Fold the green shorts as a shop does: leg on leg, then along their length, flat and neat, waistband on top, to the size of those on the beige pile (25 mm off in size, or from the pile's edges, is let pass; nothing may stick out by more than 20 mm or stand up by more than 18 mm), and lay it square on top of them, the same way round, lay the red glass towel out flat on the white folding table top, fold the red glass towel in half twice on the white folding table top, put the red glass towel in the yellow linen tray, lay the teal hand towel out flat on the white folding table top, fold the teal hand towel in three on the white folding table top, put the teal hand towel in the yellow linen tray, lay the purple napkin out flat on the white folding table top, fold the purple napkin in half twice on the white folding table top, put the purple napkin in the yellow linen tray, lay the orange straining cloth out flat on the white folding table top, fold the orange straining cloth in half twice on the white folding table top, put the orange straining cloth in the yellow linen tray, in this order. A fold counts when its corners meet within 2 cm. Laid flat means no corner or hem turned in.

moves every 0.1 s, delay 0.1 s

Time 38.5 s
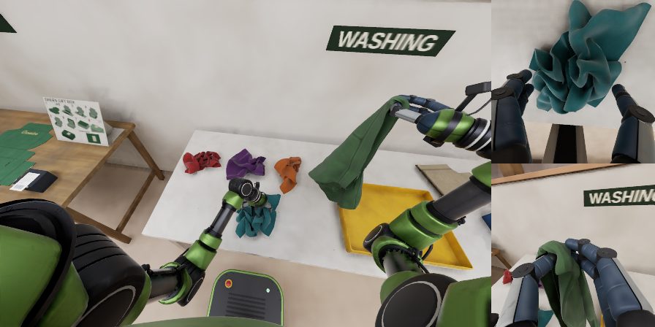C553 R598562347486517597599500515000t500485643i512497644m488496645e602633275 L511699333501600508599500486121t500570646i512431647m488431647e449658257 E508552

hold
R498498499
R496498499 L498500500
hold
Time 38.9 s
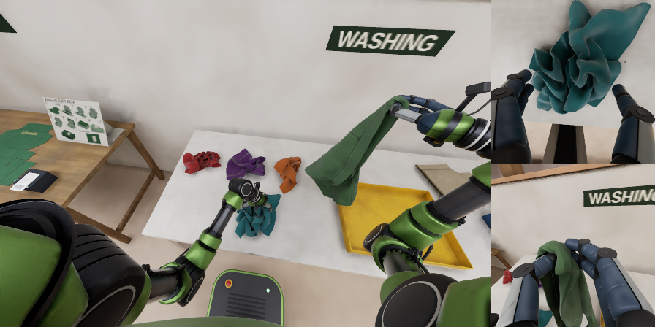C553 R598562347486517597599500515000t500485643i512497644m488496645e602633275 L511699333501600508599500486122t500570646i512431647m488431647e449658257 E508552

hold
hold
hold
hold
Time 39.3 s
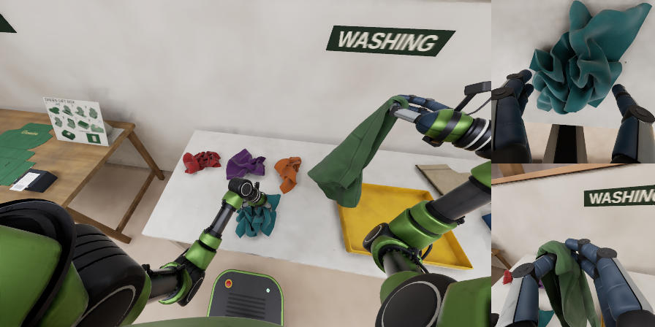C553 R598562347486517597599500515000t500485643i512497644m488496645e601633276 L510699333501600508599500486122t500570646i512431647m488431647e449658257 E508552

hold
L499501499
L499504499
L499506499
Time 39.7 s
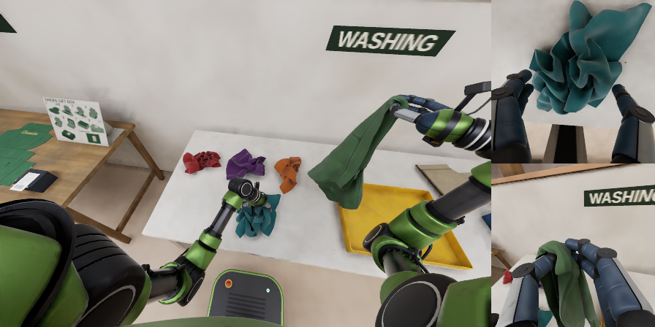C553 R598562347486517597599500515000t500485643i512497644m488496645e601633276 L510699333501600508599500486122t500570646i512431647m488431647e449658257 E508552

L499507499
L499506499
L499506499
L499506499
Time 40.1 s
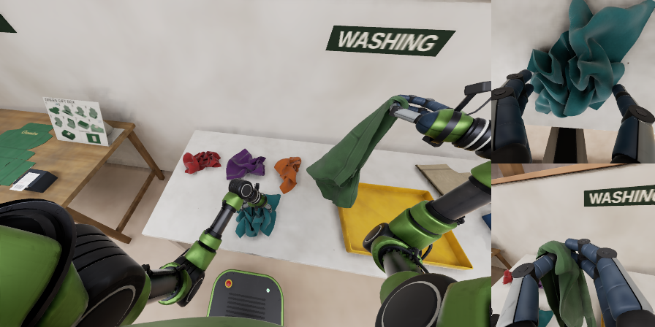C553 R598562347486517597599500515000t500485643i512497644m488496645e601633276 L510702333501600508599500486122t500570646i512431647m488431647e449658257 E508552

L499507499
L499507499
L499506499
L499506499
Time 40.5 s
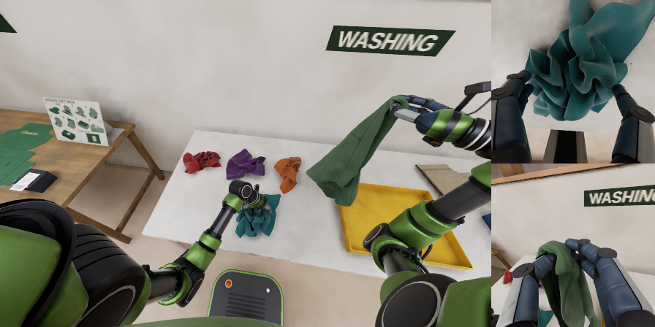C553 R598562347486517597599500515000t500485643i512497644m488496645e601633276 L510705333501600508599500486122t500570646i512431647m488431647e449658257 E508552

L499506499
L499506499
L499506499
L499506500
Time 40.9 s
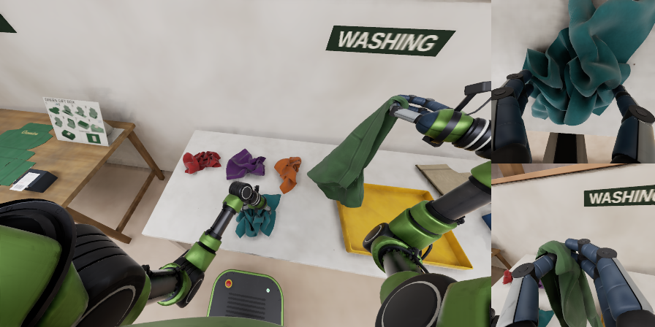C553 R598562347486517597599500515000t500485643i512497644m488496645e601633276 L510707333501600508599500485122t500570646i512431647m488431647e449658257 E508552

L499506500
L499506500
L499507499
L499507499
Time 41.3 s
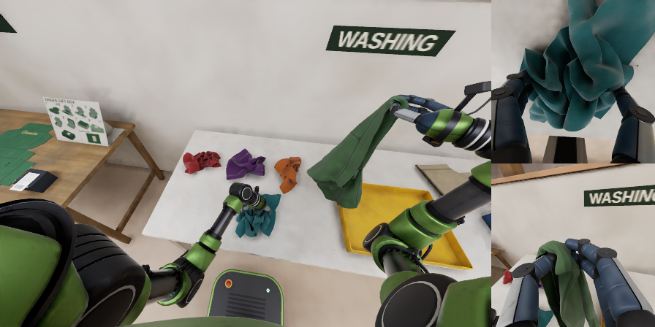C553 R598562347486517597599500515000t500485643i512497644m488496645e601633276 L510709333501600508599500486122t500570646i512431647m488431647e449658257 E508552

L499507499
L499506499
L499506499
L499506499
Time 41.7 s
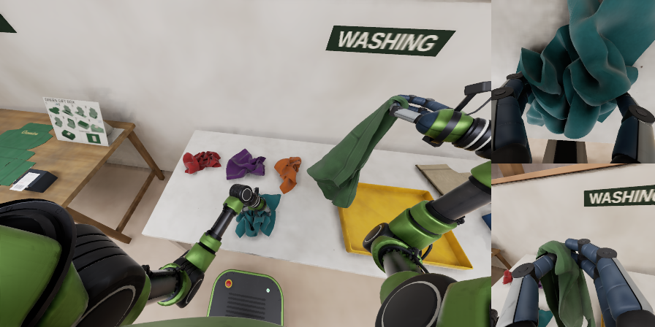C553 R598562347486517597599500515000t500485643i512497644m488496645e601633276 L510712333501600508599500486122t500570646i512431647m488431647e449658257 E508552

L499507499
L499507499
L499507499
L499507499
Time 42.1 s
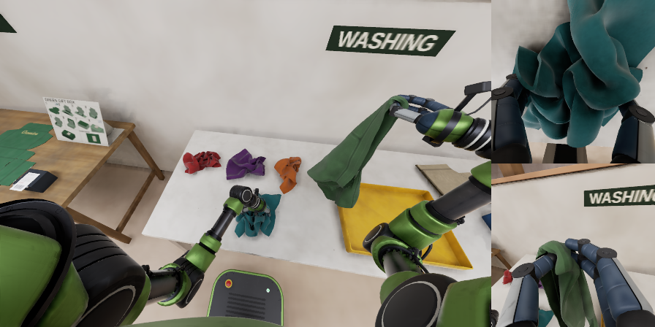C553 R598562347486517597599500515000t500485643i512497644m488496645e601633276 L510714333501600508599500486122t500570645i512431647m488431647e449658256 E508552

L499507499
L499507499m500501500
L499499499i500501500m500502500
hold
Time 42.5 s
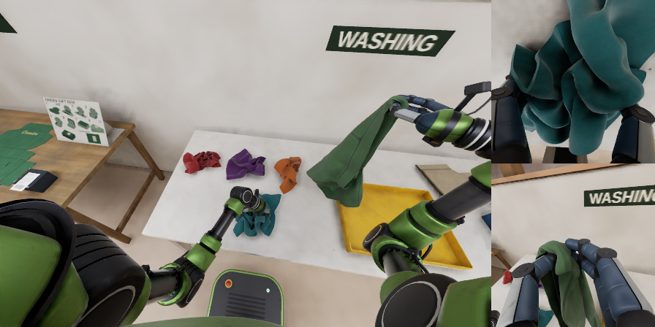C553 R598562347486517597599500515000t500485643i512497644m488496645e601633276 L511716333500600509599501486123t500570645i512430647m488429646e449658257 E508552

hold
Lm500503501
Li500501500
hold
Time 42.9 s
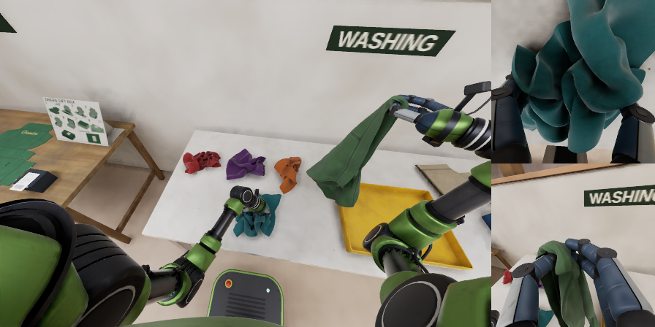C553 R598562347486517597599500515000t500485643i512497644m488496645e601633276 L510715333501600508599501486123t500570645i512431647m488430646e449658257 E508552

Lm500503501
Li500501500
hold
hold
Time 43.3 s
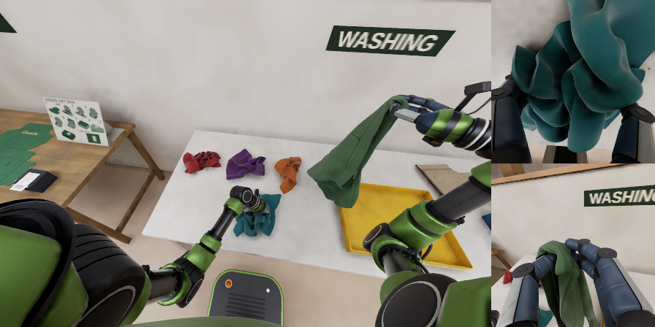C553 R598562347486517597599500515000t500485643i512497644m488496645e601633276 L510715333501600508599501486122t500570645i512431646m488430646e449658257 E508552

Lm500504501
hold
Lm500504502
hold
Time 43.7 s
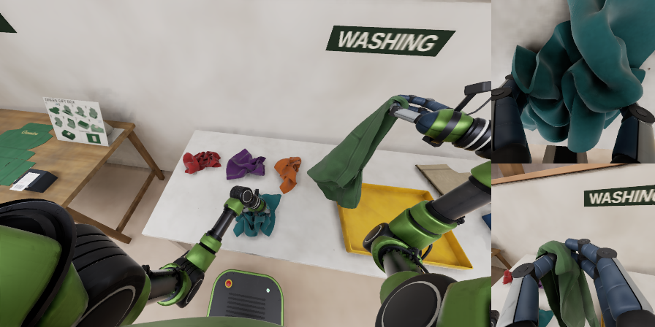C553 R598562347486517597599500515000t500485643i512497644m488496645e601633276 L510715333501600508599501486122t500570645i512431646m488431646e449658257 E508552

hold
hold
hold
Li500501501
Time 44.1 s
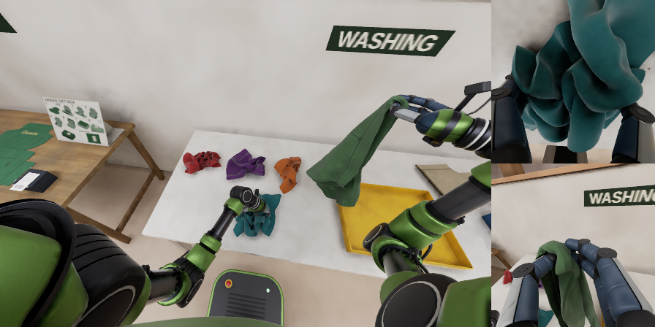C553 R598562347486517597599500515000t500485643i512497644m488496645e601633276 L510715333501600508599501486122t500570645i512431646m488431647e449658257 E508552

hold
hold
Li500501500
Li500500499
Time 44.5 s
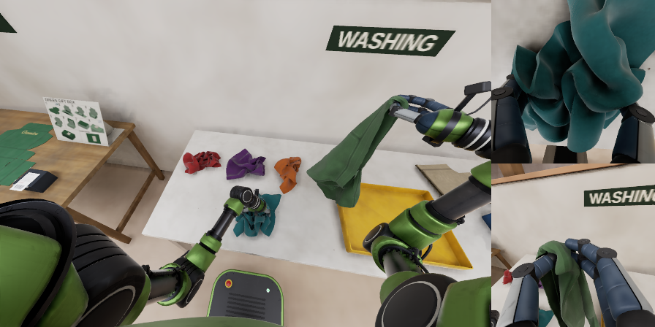C553 R598562347486517597599500515000t500485643i512497644m488496645e601633276 L510715333500600508599501486122t500570645i512431647m488431647e449658257 E508552

hold
hold
Lm500504501
Li500500501
hold
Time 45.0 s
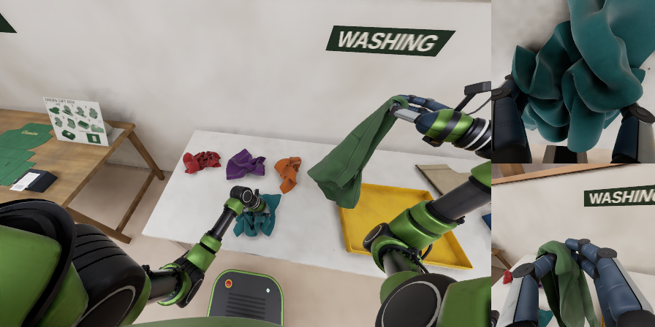C553 R598562347486517597599500515000t500485643i512497644m488496645e601633276 L510715333501600508599501486122t500570645i512431646m488431647e449658257 E508552

hold
hold
Lt500497500i500502500m500505500
Lt500495500i500504500
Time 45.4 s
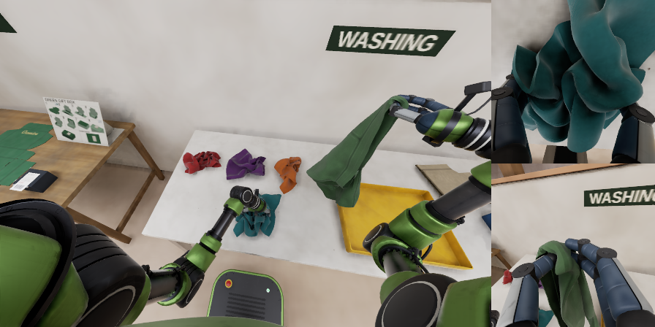C553 R598562347486517597599500515000t500485643i512497644m488496645e601633276 L510715333501600508599501486122t500570645i512431647m488431647e449658257 E508552

Lt500495500i500504500
Lt500495500i500504500m500506501
Lt500495500i500505500m500506501
Lt500495500m500506501
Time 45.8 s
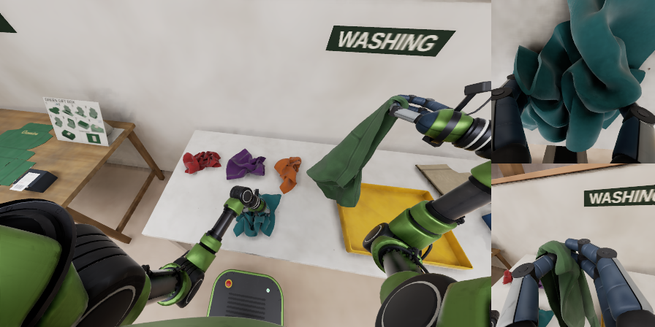C553 R598562347486517597599500515000t500485643i512497644m488496645e601633276 L510715333501600508599501486114t500565646i512434647m488434646e449658257 E508552

Lt500495500i500505500m500506501
Lt500495500i500505500m500506500
Lt500495500i500505500m500506500
Lt500495500i500505500m500506500
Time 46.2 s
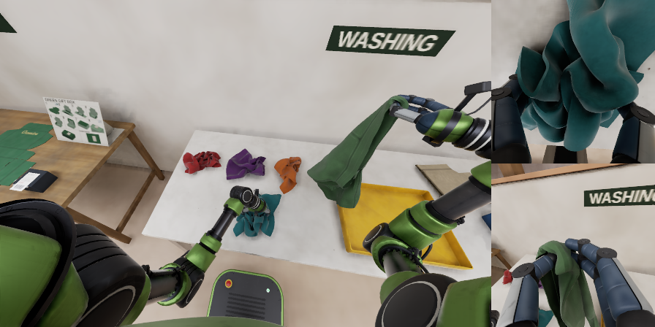C553 R598562347486517597599500515000t500485643i512497644m488496645e601633276 L510715333501600508599501486104t500559646i512439647m488437646e449658257 E508552

Lt500495500i500505500m500507501
Lt500495500i500505500m500508501
Lt500495500i500506500
Lt500495500i500506500m500507501
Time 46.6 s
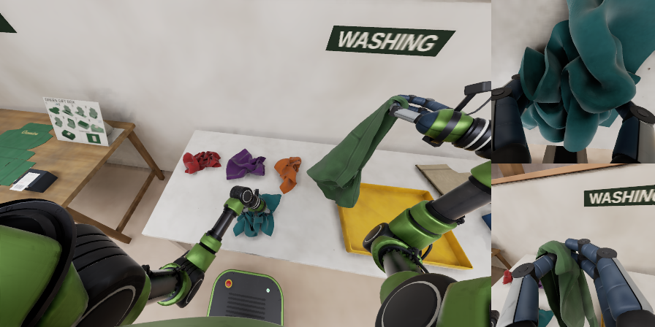C553 R598562347486517597599500515000t500485643i512497644m488496645e601633276 L510715333501600508599501486095t500554645i512444646m488441646e449658257 E508552

Lt500495500i500506500m500507501
Lt500495500i500506500m500507501
Lt500495500i500506500
Lt500495500i500506500m500507500
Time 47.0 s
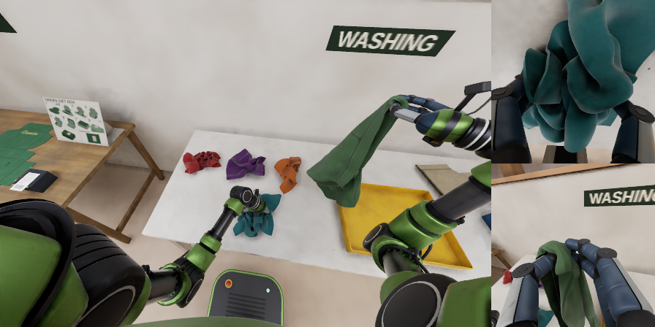C553 R598562347486517597599500515000t500485643i512497644m488496645e601633276 L510715333501600508599501486085t500549645i512449646m488444646e449658257 E508552

Lt500495500i500506500
Lt500495500i500506500
Lt500495500i500506500m500507501
Lt500495500i500506500m500507501
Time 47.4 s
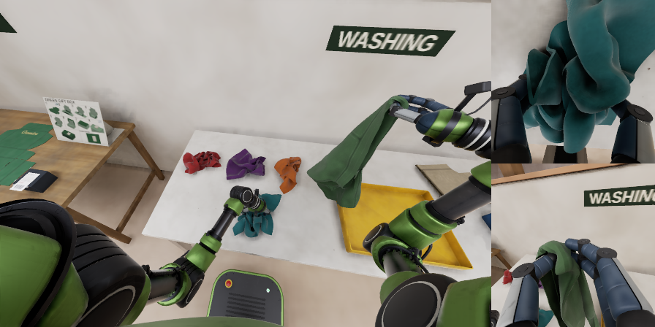C553 R598562347486517597599500515000t500485643i512497644m488496645e601633276 L510715333501600508599501486077t500545645i512455646m488447646e449658257 E508552

Lt500495500m500507501
Lt500495500i500505500
Lt500495500i500505500m500506500
Lt500495500i500505500
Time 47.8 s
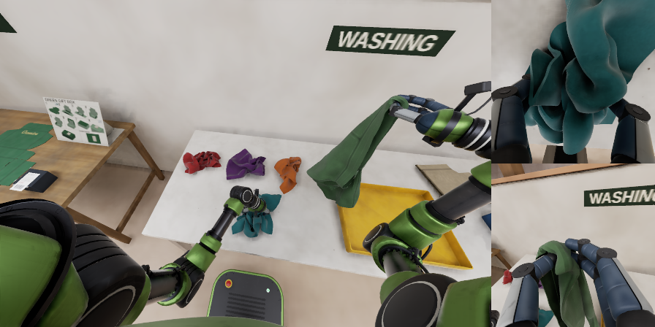C553 R598562347486517597599500515000t500485643i512497644m488496645e601633276 L510715333501600508599501486069t500541645i512459646m488450646e449658257 E508552

Lt500495500i500505500m500506500
Lt500495500i500505500m500506501
Lt500495500i500505500m500506501
Lt500495500i500505500m500506501
Lt500495500i500505500
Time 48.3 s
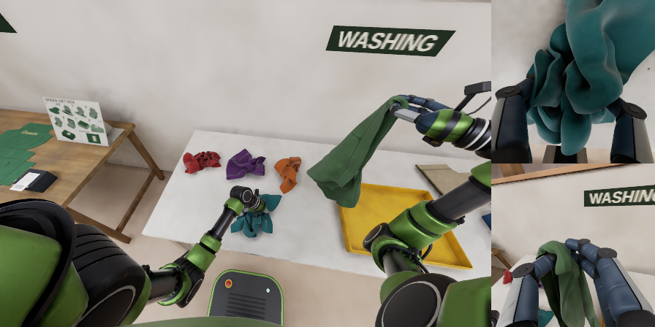C553 R598562347486517597599500515000t500485643i512497644m488496645e601633276 L510715333501600509599501486059t500535646i512465646m488452646e449658257 E508552

Lt500495500i500505500
Lt500495500i500505500
Lt500494500i500505500m500501500
Li500505500
Lt500494499i500505500
Lt500494500i500505500
Lt500494500i500506500
Lt500494500
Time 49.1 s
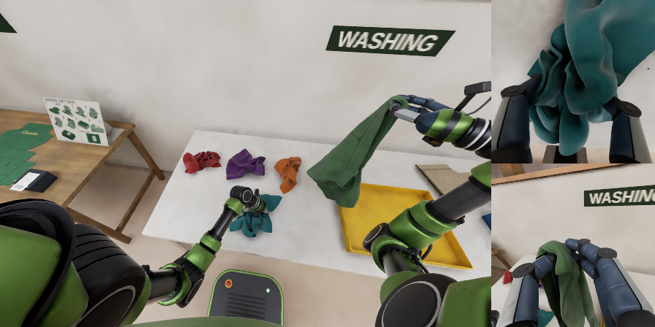C553 R598562347486517597599500515000t500485643i512497644m488496645e601633276 L511715333501600509599501486050t500528646i512469647m488452646e449658257 E508552

Lt500498499i500506499
Li500506499
Li500507499
hold
Lt500499500
Li500506500
hold
Li500506499
Li500507499
Lt500498499i500507499
hold
Li500507499
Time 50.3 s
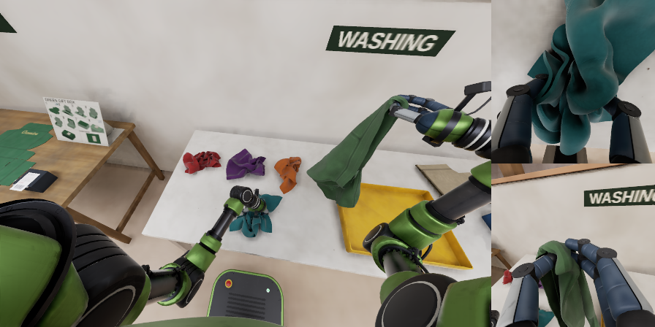C553 R598562347486517597599500515000t500485643i512497644m488496645e601633276 L511715333501600509599501486048t500529646i512476647m488453646e449658257 E508552

Lt500499499
Lt500494499m500505501
Lt500483495i500514496m500514500
Lt500471489i500522491m500524498
Lt500468485i500527489m500529496
Lt500472486i500526489m500526495
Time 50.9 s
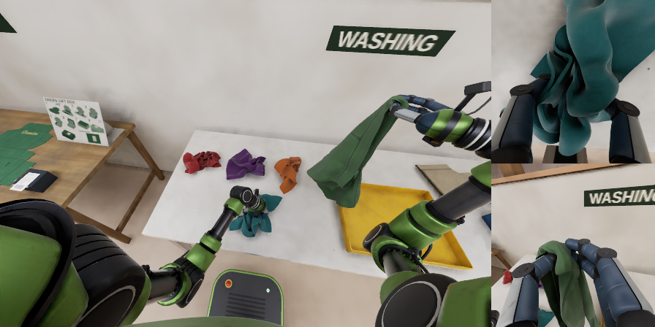C553 R598562347486517597599500515000t500485643i512497644m488496645e601633276 L510715333501600509599501486034t500521644i512481646m488459646e449658257 E508552

Lt500474488m500522496
Li500525490m500520496
Li500525490
Lt500474488i500526490m500519496
Lt500474487
hold
Lt500473487i500527489m500520496
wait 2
L497496499m500520495
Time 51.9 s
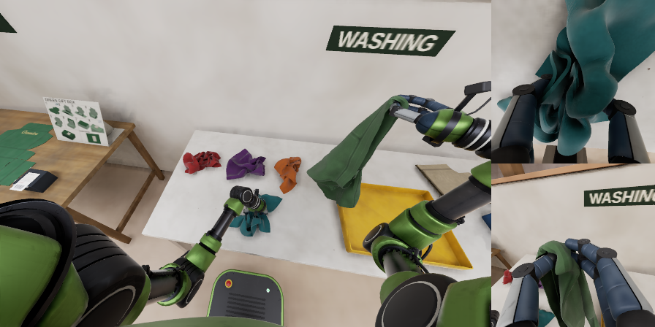C553 R598562347486517597599500515000t500485643i512497644m488496645e601633276 L510715333501600509599501486024t500517643i512483646m488468646e449658257 E508552

L493489500t500473486
L487478501
L480468502i500528488
L474464502
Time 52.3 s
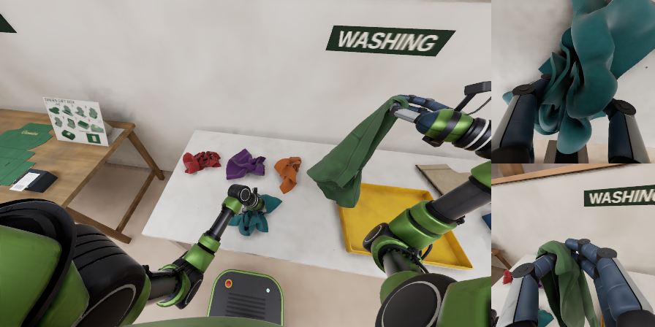C553 R598562347486517597599500515000t500485643i512497644m488496645e601633276 L508711334501600508599500486023t500517643i512483646m488470645e448658256 E508552

L468466502
L462475503501499499500t500472486
L456486503501496499500
L452494503502494499500
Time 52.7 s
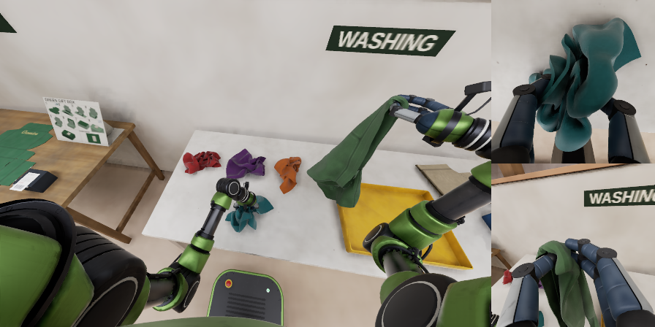C553 R598562347486517597599500515000t500485643i512497644m488496645e601633276 L497700335502600509599499487023t500517643i512483646m488470645e446658254 E508552

L451498503502493499500
L450499503502493499500
L450500503502494499500
L450500503502494499500
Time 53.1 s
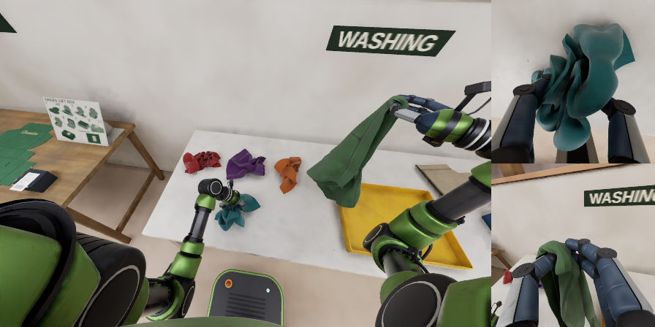C553 R598562347486517597599500515000t500485643i512497644m488496645e602633276 L480699336503599512600498494023t500517643i512484646m488470645e444658248 E508552

L450500503502494499500m500519495
L450500503502494499500
L450500503502494499500
L451500503502494499500
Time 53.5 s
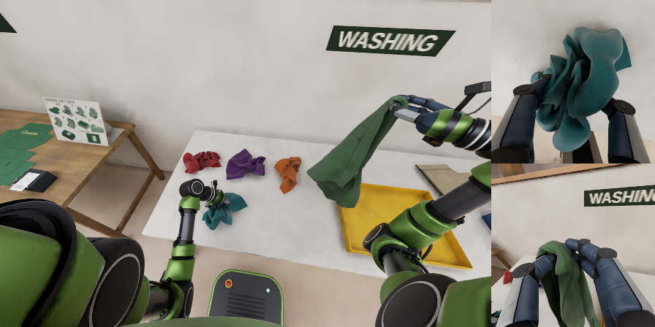C553 R598562347486517597599500515000t500485643i512497644m488496645e602633276 L463699338503599514600496501022t500517643i512484646m488471645e444658244 E508552

L451501503502493499500
L451501503502493499500
L451500504501493499500
L451500504501493499500
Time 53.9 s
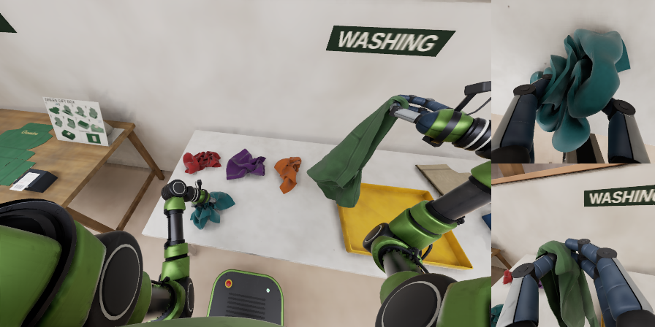C553 R598562347486517597599500515000t500485643i512497644m488496645e602633276 L446700339504598517600495508022t500517643i512484646m488471645e445658245 E508552

L451500504502493499500
L450500503502493499500
L450500503502493499500
L451504503502493499500
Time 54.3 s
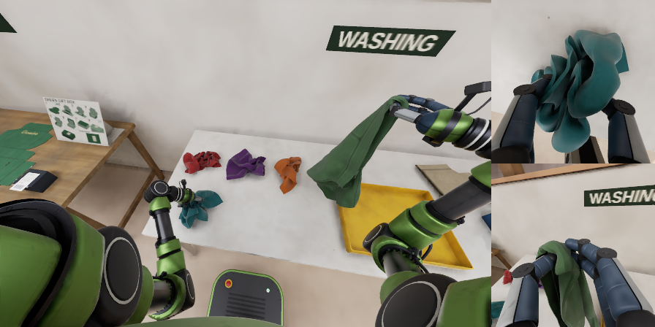C553 R598562347486517597599500515000t500485643i512497644m488496645e602633275 L429700341504598519599493515022t500517643i512484646m488471645e444658249 E508552

L454511503501493499500
L457520503500493499500
L461527502499493499500
L468528501500494499500
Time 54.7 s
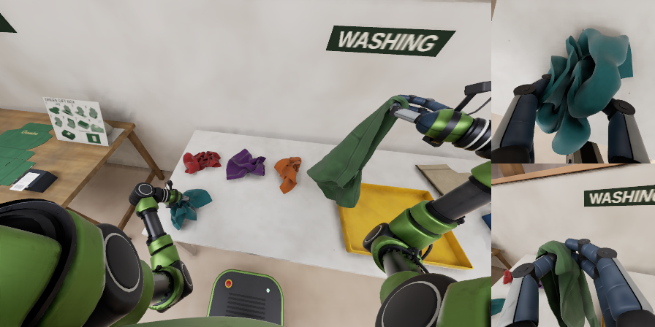C553 R598562347486517597599500515000t500485643i512497644m488496645e602633276 L413705342504598521597491522022t500516643i512484646m488471645e441658254 E508552

L475525500500495499500
L484517500
L492509499
hold
